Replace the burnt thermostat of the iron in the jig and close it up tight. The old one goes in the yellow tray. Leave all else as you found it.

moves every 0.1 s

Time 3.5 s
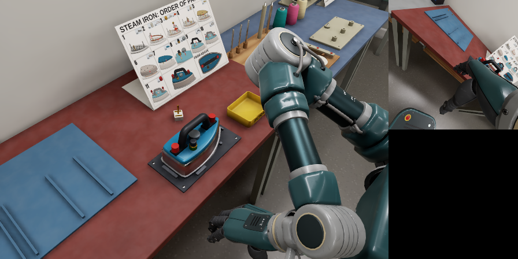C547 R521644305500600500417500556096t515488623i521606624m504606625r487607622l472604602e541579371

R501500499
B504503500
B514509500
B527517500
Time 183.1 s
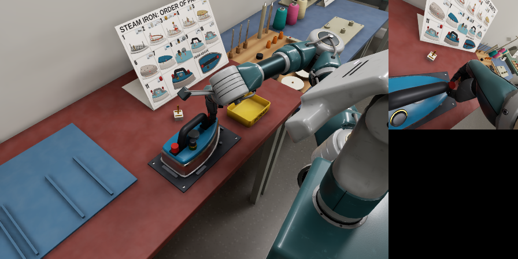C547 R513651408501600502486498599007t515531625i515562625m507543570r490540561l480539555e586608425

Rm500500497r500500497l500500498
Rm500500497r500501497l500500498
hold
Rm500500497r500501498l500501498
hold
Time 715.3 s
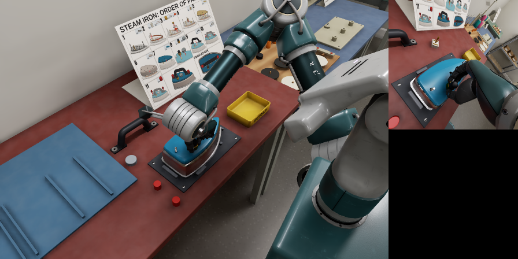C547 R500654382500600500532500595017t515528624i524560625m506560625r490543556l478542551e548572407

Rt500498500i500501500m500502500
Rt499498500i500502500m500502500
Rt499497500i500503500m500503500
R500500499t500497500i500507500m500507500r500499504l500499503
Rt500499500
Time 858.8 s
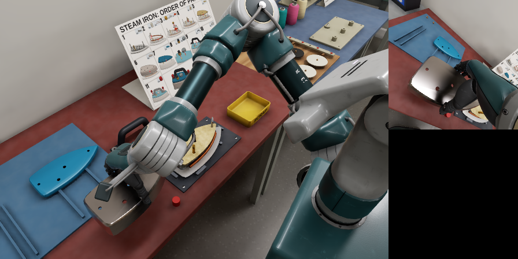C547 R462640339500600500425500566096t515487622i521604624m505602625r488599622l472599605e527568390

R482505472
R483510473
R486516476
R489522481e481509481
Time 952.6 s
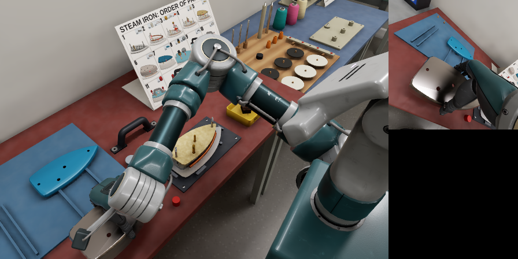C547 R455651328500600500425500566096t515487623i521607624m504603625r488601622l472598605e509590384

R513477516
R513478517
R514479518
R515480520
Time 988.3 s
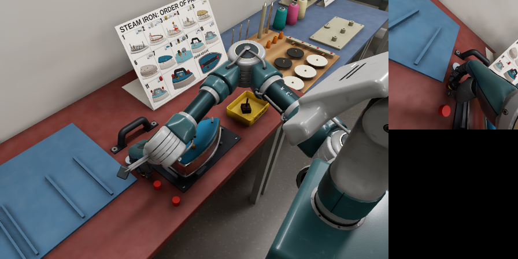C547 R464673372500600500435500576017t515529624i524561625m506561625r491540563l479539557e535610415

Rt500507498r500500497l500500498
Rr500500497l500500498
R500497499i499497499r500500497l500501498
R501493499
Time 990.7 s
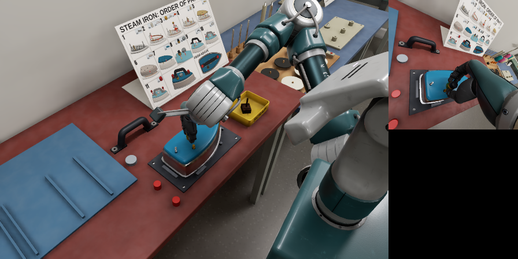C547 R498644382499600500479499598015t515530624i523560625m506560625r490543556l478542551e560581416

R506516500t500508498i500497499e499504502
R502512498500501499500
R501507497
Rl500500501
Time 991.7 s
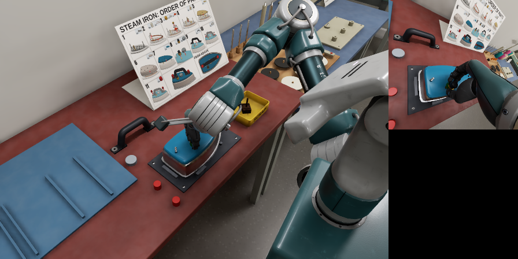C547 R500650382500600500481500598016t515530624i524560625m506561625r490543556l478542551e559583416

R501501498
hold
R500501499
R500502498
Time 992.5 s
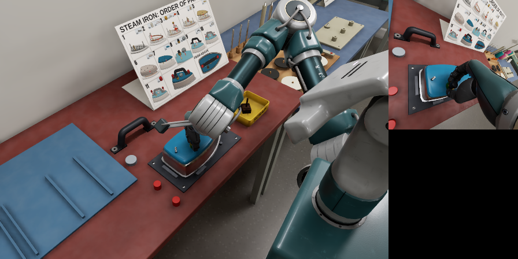C547 R500652382500600500481500598016t515530624i524561625m506561625r490543556l478542551e558583416

R500502499
R500502498
R500502498
hold
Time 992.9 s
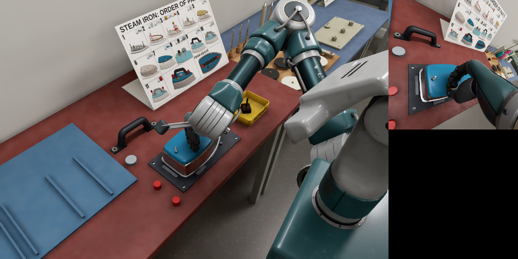C547 R500653382500600500481500598016t515530624i524561625m506561625r490543556l478542551e557584416

R500499498t501508498i499495499m499494497l501500500
Rt501507498i499496499
hold
Rm500495498
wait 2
R501499498i499495499m500494498
R501500498500501500500t501509498
R501500498500508500500t501510498i499494498m500493497e495496497
R501500498500515500500e489486490
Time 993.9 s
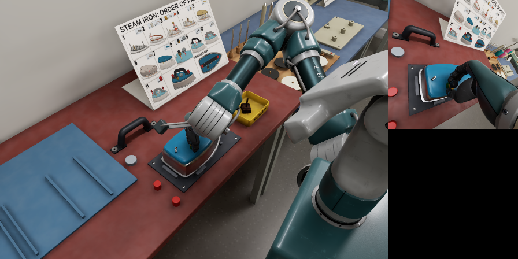C547 R500653382500600500486500599015t515530624i524561625m506561625r490543556l478542551e556583416

R501500497500519500500
R501500498500520500500e487486488
R501500498500520500500e489484486
R501499498500519500500
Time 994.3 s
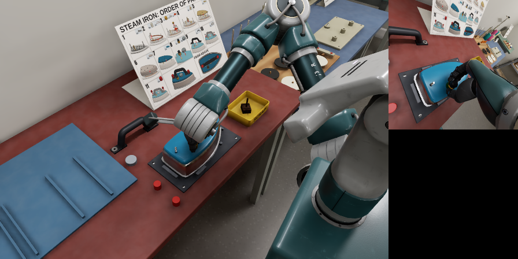C547 R500653382500600500515500599015t516531624i524561625m506561625r490543556l478542551e551576410

R501499499500519500500t500508498l500500499
R501500499500520499500t500509497i499493498
R501500498500519499500t500508498i499494499m500494498
R501499498500519500500t499506498i499496499m500495498
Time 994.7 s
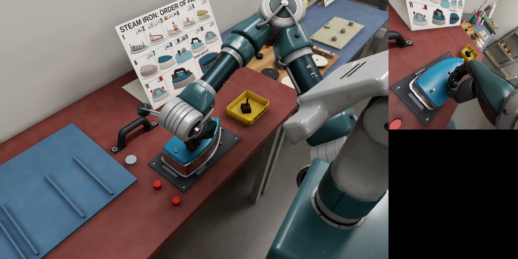C547 R500653382500600500542500591015t516530624i524561625m506560625r490543556l478542551e546576408

R501499498500519500500t499507498e492499496
R501500498500519500500t500508498i499495498m499494498
R501499498501519500500t500510497i499494498
R501499498500519500500m500494497
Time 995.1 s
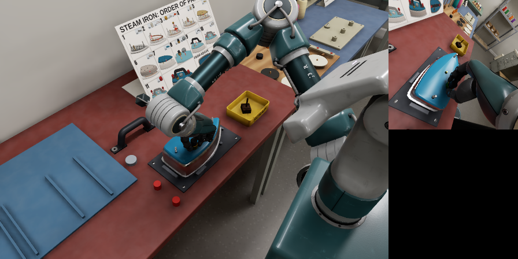C547 R500653382500600501566500575015t516530624i524561625m506560625r490543556l478542550e543576407

R501500498500519500500t500511497
R501500498500520500500
R501499498500519499500
R501499498500519500500e498501499
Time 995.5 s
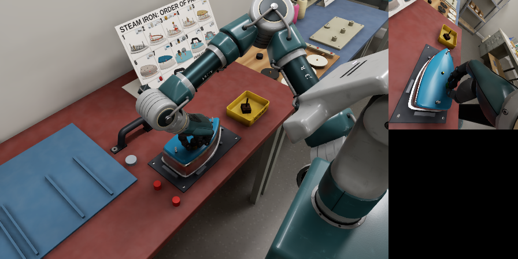C547 R500653382500600500585500553015t516530624i524561625m507559625r490543556l478542550e542577407

R501499498500519500500
R501499498500519500500
R501499498500519500500
R500499498500519500500
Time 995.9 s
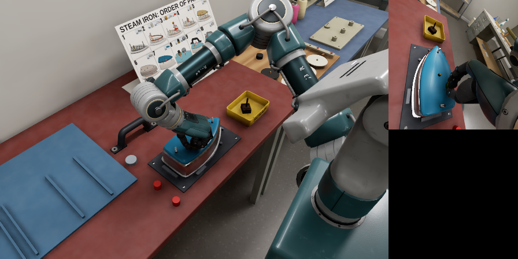C547 R500653382500600501597499526015t516530624i524560625m507559624r490543556l478542550e542577407

R501499498500519500500
R501499498500520500500
R501499498500520500500e504501502
R501499498500519500500e506505505
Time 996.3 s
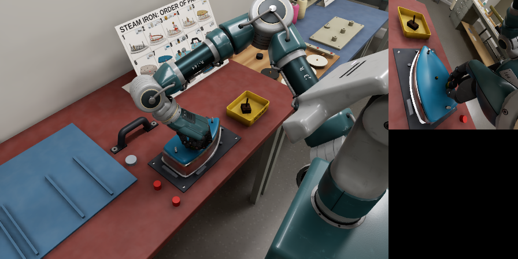C547 R500653382501600501600499497015t515530624i524560625m507559624r490543556l478542550e543578408

R501499498500519500500
R501499498499519500500
R501499498500519500500m499496499
R501499498500519500500
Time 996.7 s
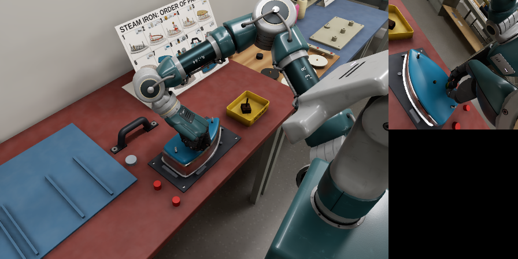C547 R500653382501600500595499469015t515529624i524560625m506559624r490543556l478542550e546580411

R501499498500519500500
R501499498500519501500
R501499498500519501500
R501499498500519500500
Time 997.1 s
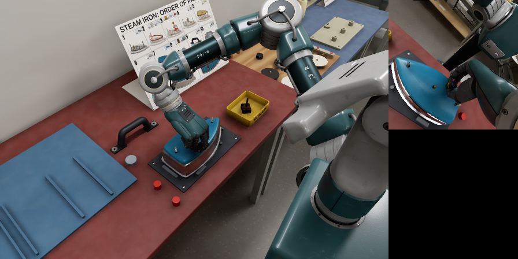C547 R500653382500600500582500443015t515529624i524560625m506558625r490543556l478542550e551581413

R500499498500519500500
R500499498500518500500e513509509
R501499498500511500500
R501500498500504501500
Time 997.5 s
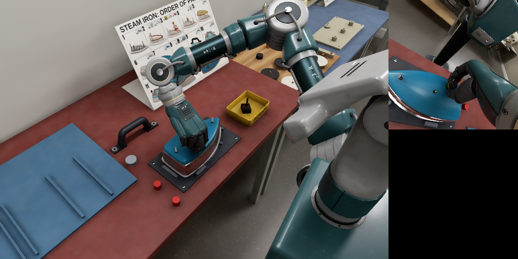C547 R500653382501600500566499425015t514529624i524559625m506558625r490543556l478542550e555583415

hold
hold
R500499499500500500500
hold
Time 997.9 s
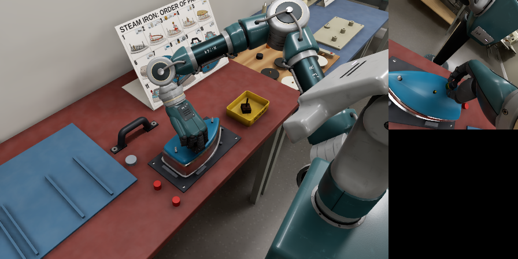C547 R500653382501600500565499424015t515529624i524560625m506558625r490543556l478542550e555583416

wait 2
R501500498t501510498i499496499m500498499
Rt500504499i500498499m500499499
Rt500499500i500501500m500501500
Rm500501500
Rt500499500i500502500m500502500
Rt500498500i500503500m500503500
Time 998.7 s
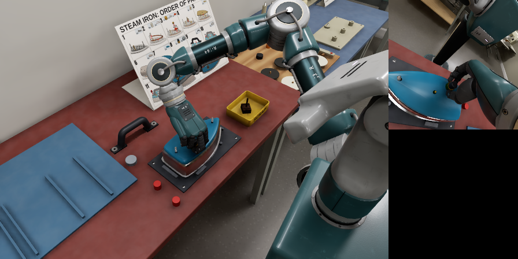C547 R500653381500600500565500424019t514527625i524561625m506560625r490543556l478542550e555583416

Rt500496500i500505500m500505500
Rt501495499i500507500m500508500r500500503l500499501
Rt501498500r500498506l501498505
Rt500501500r500499504l500499504
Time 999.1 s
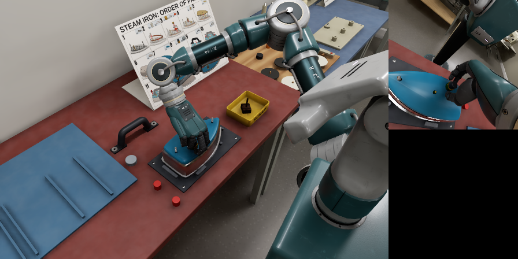C547 R500653381500600500565500424031t515522624i524568625m506568625r490542559l478540552e555584416

Rr500497504l501499506
Rr500498504
Rt500501500l501499504
R500499499500493500500l500500502
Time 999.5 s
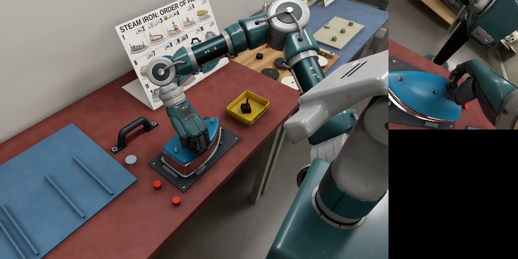C547 R500653381500600500565500424030t515524624i524569625m506569625r490540565l479539558e555584416

R500499498500485500500r500501501
R500499498500481500500
R500500498500481500500
R500500499500481500500
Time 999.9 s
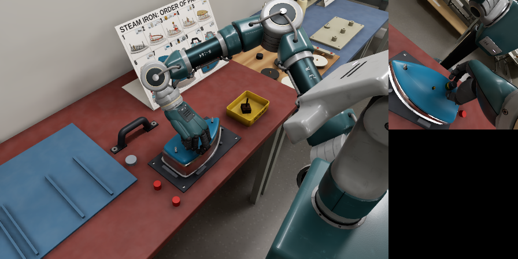C547 R500653381500600499582499443029t515524624i524569625m506569625r490540566l479539560e551584414

R501500499501481500500
R501499498501481500500
R501499498500481500500e490497495
R501500499500481500500
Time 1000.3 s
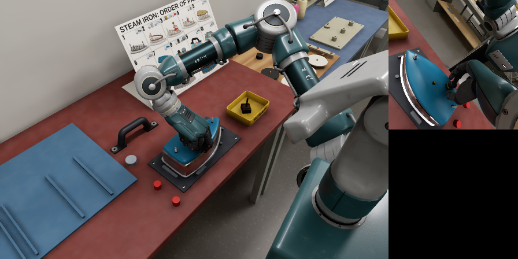C547 R500653381500600500595500469029t515524624i524569625m506569625r490540566l479539560e547583412

R501500500500481500500
R500500499501481500500
R500499498501481500500
R500499498500481500500
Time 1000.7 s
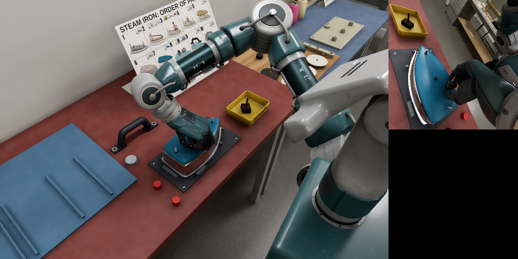C547 R500653381500600500600500498029t515524624i524569625m506569625r490540566l479539560e544582411

R500499499500481500500
R501499499500481500500
R500499498500481500500e497491493
R500500498501481500500e497484489
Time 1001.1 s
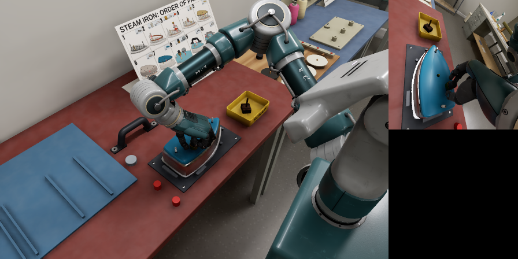C547 R500653382500600499596500526029t515524624i524569625m506569625r490540566l479539560e542581409

R500500499501481500500
R501500499500481500500
R500499500500481500500e501497499
R500499499500481500500
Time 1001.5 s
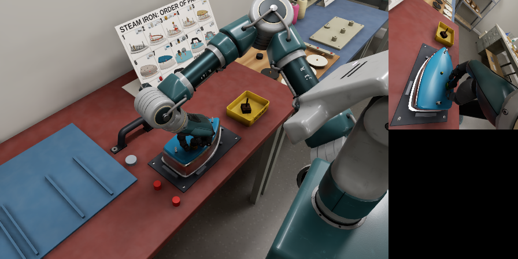C547 R500653382500600500585500553029t515524624i524569625m506569625r490540566l479539560e542578407

R500499498501481500500e503487493
R501500499501481500500e504485492
R500499498500481500500
R500499499500481500500
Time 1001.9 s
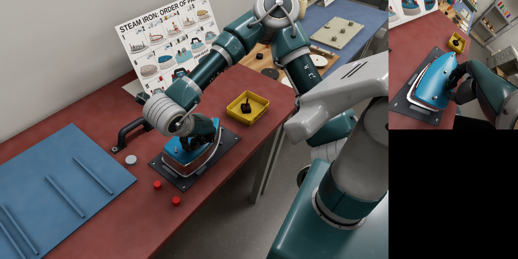C547 R500653382500600500566500575029t515524624i524569625m506569625r490540566l479539560e543573405

R500500499500481500500
R501500499500481500500
R501499499500481500500
R500499499500481501500
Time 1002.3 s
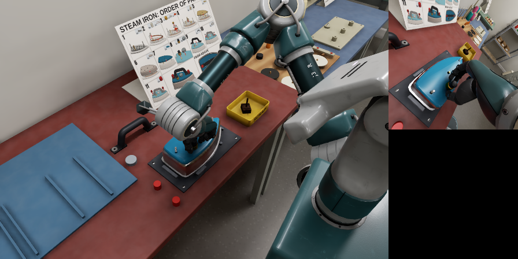C547 R500653382500600500542500591029t515524624i524569625m506569625r490540566l479539560e547573407

R500500499500481501500e510498503
R500500499501481500500
R500499498501481500500
R500499498500481500500
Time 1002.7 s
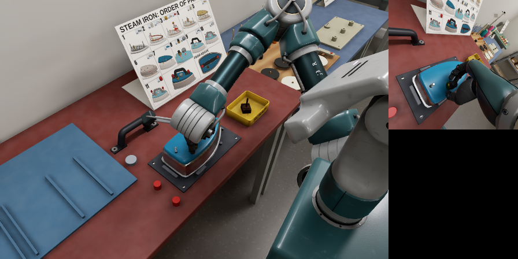C547 R500653382500600500514500599029t515524624i524569625m506569625r490540566l479539560e551573408

R500499499500481500500
R500500499500481500500
R500500499500482500500
R500500498500488500500
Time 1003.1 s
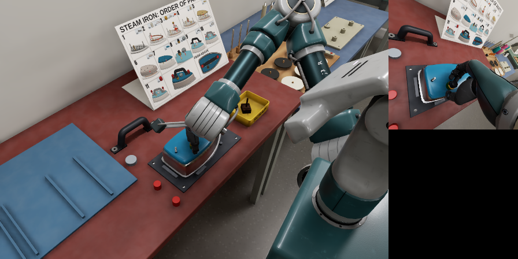C547 R500653382500600500485500599029t515524624i524569625m506569625r490540566l479539560e557575411

R500499498500495501500
hold
hold
Rt500502500
Rt500505500i500496500m501496500
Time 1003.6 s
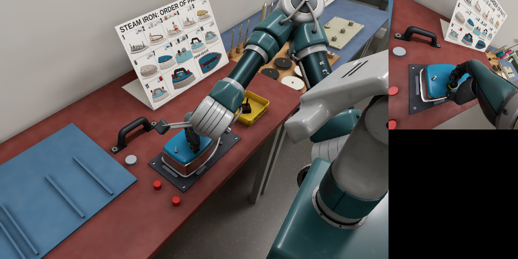C547 R500653382499600500481500598028t515526624i524569625m506569625r490540566l479539560e558575412

hold
Rt500504500i500496500
Rt500504500i500496500m500496500
Rt500504500i500496500
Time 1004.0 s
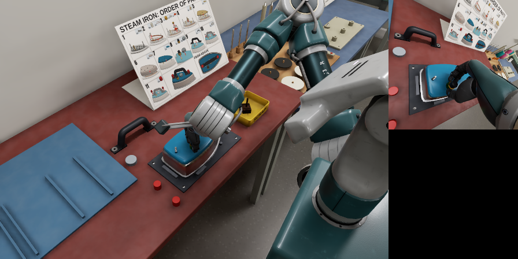C547 R500653382499600500481500598018t515530625i524563625m507564625r490540566l479539560e558575412

Rt500499500i500496501m500496501
Rt500502499i499500500m499500500
Rt501507498i499499499m500498499r500500499l500500499
Rt501512497i499497498m500497498r500500497l500500497
Rt501509498i499497499l501500497
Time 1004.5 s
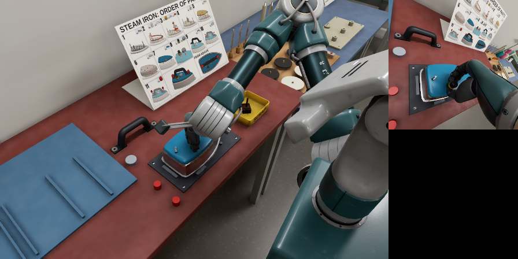C547 R500653382499600500481500598016t515532624i524563625m506563625r490540564l479539558e558575412

Rt500507498r500500497
Rr500500497l501501498
Rl500500498
Ri500497499r500500497l500500498
R500500499500506500500l500500498
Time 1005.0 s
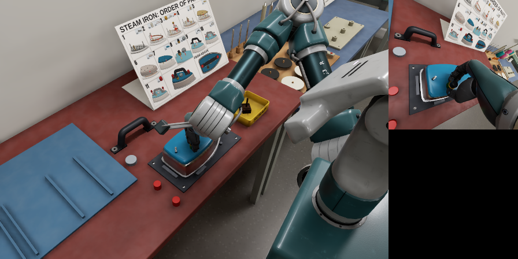C547 R500653382499600500481500598016t515531624i523563625m506563625r490540560l479540555e558575412

R500500499500514500500
R500500499500519499500r500501498l500501498e486495492
R501500499500520499500
R501499499501519500500
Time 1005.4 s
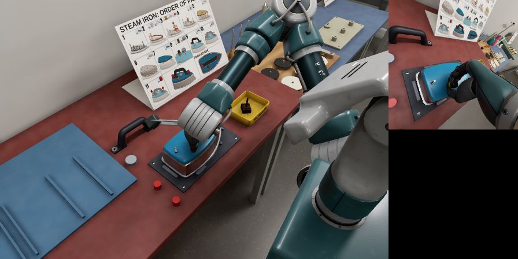C547 R500653382500600500506500600016t514531624i524562625m506563625r491541558l479541552e553574409

R501499499500519500500r499501499l500501499
R501500499500519500500
R502500499500519500500
R502500499500519500500t501509498r500501499
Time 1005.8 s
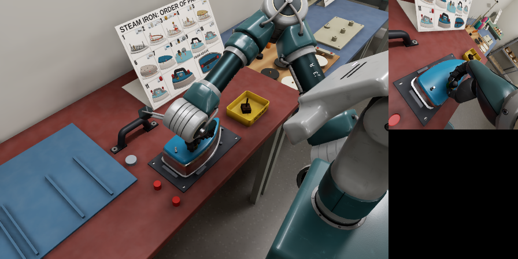C547 R500653382499600500534500594016t515531624i524562625m506563625r490542557l478542551e548574407

R501500499500519499500t501510497i499497499m500496498
R501500499500519499500t501511497i499496499r500501499e491499495
R501500499500519500500
R501499498500519500500
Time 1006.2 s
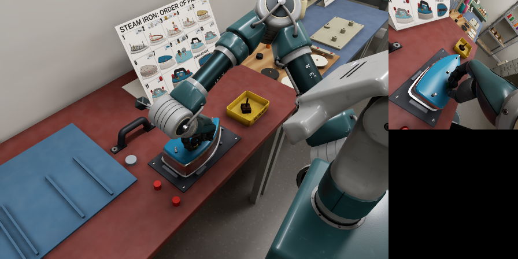C547 R500653382500600500559500580016t515531624i524562625m507562624r490543556l478542551e544573406

R501499498500520500500
R501499498500519500500
R501499498500519500500
R502499498500519500500
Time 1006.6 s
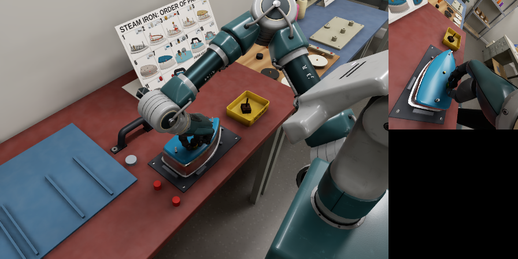C547 R500653382500600500580500560016t515531624i524562625m507562624r490543556l478542551e542574405

R502499498500519500500
R502499498500519500500e499500500
R501499498500519500500
R501499498500519500500
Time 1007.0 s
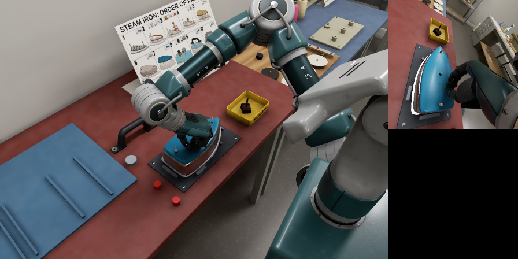C547 R500653382500600501594500534016t515531624i524562625m507562624r490543556l478542551e542575405

R502500499499519500500
R502500499499519500500
R502499498500520500500
R501499498500519500500m499498500
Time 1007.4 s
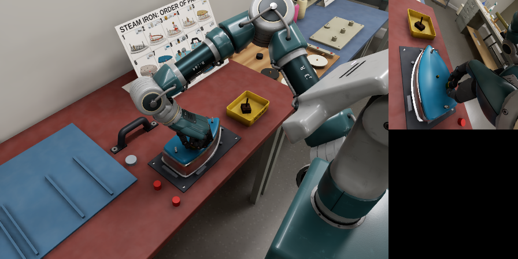C547 R500653382500600500600500506016t515531624i524562625m507561624r490543556l478542551e543576407

R501499498500519500500e504500502
R501499498500519500500
R502499498500519500500t501512497m500499500
R502500498500519500500
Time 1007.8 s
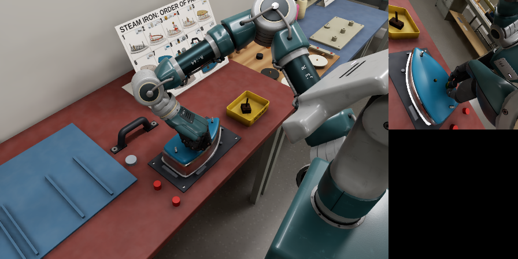C547 R500653382501600501597500477016t514530624i524561625m506561624r490543556l478542551e545576408

R502499498500520500500t501512497
R502499498500520500500
R501499498500519501500
R501499498500519501500e512511511
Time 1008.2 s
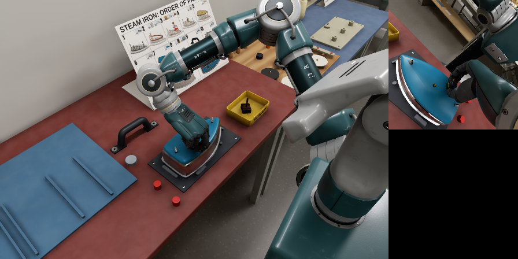C547 R500653382501600501587500450016t513530624i524561625m506561624r490543556l478542551e548577410

R501500498499519500500
R501500498499519500500e513514512
R501499497500519500500m500499499e514514511
R501500497500513500500t503512497
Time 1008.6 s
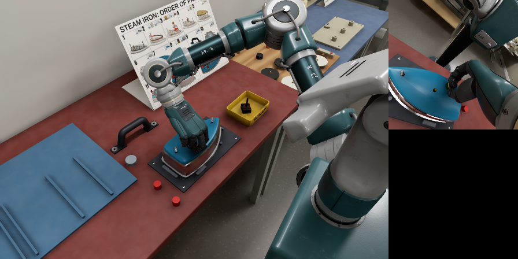C547 R500653382501600500569499427016t513530624i524561625m506561624r490543556l478542551e554583415

hold
R501499497
hold
R501500499500500500500
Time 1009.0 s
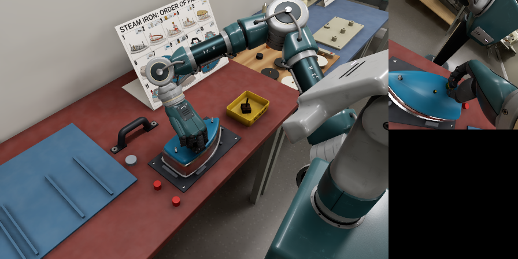C547 R500653382501600500565499424016t514530624i524561625m506561624r490543556l478542551e555583415

hold
R501499498
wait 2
Rt501506499i500499500m500499500
Rt500499500i500501500m500501500
hold
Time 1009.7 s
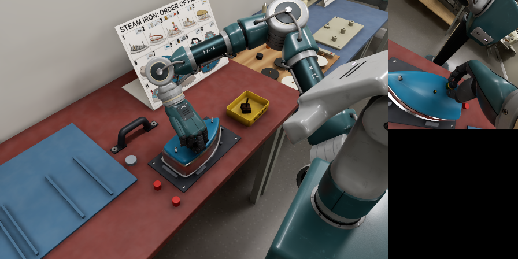C547 R500653382502600500565499424018t513529625i524562625m506561624r490543556l478542551e555583415

R500500498t500499500i500502500m500502500
Rt500499500i500503500m500503500
Rt500498500i500504500m500504500
Rt501495499i500504500m500505500r500498503l500499503
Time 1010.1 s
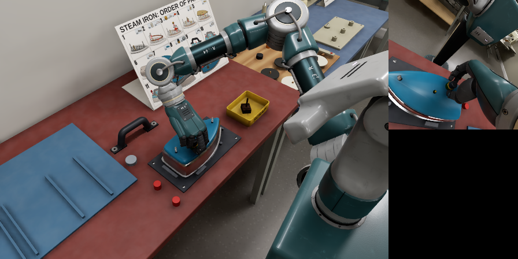C547 R500653382501600500565499424024t513527625i524566625m506565624r490543556l478542551e555583415

Rt501497500i500504501m500504501r500498506
Rt501498500r500498506l501497504
Rt501500500m500502501r500500502l501499504
Rr500500502l500499504
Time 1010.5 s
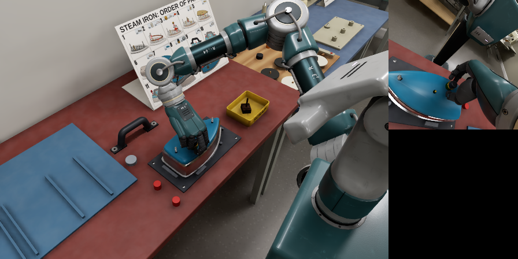C547 R500653382501600500565499424030t514524624i524569626m506569625r490540562l479539557e555583415

Rr500500502
R501499498500495501500l500500502
R501499498500487501500r500500502
R501499498500482500500r500500502
